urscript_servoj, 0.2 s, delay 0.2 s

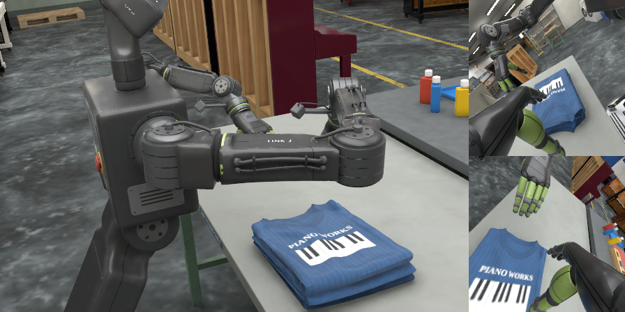R joints 87 28 -84 97 89 -68 -8, 464 -15 1024, -1 -18 -98, 24 96 -18, 96, tips 15 -12 123, 21 106 124, 4 106 125, -12 107 121, -28 104 102. L joints 76 79 -87 130 110 -42 -39, 333 173 1002, 2 -20 -98, -24 95 -20, 96, tips 15 12 123, 21 -105 124, 4 -106 125, -13 -107 122, -28 -104 102. Torso joints 472. Base. Camera -127 -1147 1611, 27 88 -39, 94 -33 -9
servoj([1.5122, 0.4840, -1.4738, 1.6882, 1.5617, -1.1789, -0.1475]) # right
rq_move(0) # right
set_thumb([0.015, -0.012, 0.123]) # right
set_index([0.021, 0.106, 0.124]) # right
set_middle([0.004, 0.106, 0.125]) # right
set_ring([-0.012, 0.107, 0.121]) # right
set_little([-0.028, 0.104, 0.102]) # right
servoj([1.3203, 1.3776, -1.5196, 2.2607, 1.9277, -0.7334, -0.6797]) # left
rq_move(0) # left
set_thumb([0.015, 0.012, 0.123]) # left
set_index([0.021, -0.105, 0.124]) # left
set_middle([0.004, -0.106, 0.125]) # left
set_ring([-0.013, -0.107, 0.122]) # left
set_little([-0.028, -0.104, 0.102]) # left
set_torso([0.472])
set_base([0.000, 0.000, 0.0000])

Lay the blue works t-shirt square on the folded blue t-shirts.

servoj([1.5153, 0.7521, -1.4257, 1.8997, 1.5797, -1.1739, -0.0913]) # right
set_ring([-0.012, 0.106, 0.122]) # right
servoj([1.3896, 1.4077, -1.4821, 2.2799, 1.8491, -0.7940, -0.4792]) # left
set_middle([0.004, -0.107, 0.125]) # left
set_little([-0.028, -0.104, 0.103]) # left
set_torso([0.471])
set_base([0.000, 0.000, -0.0001])
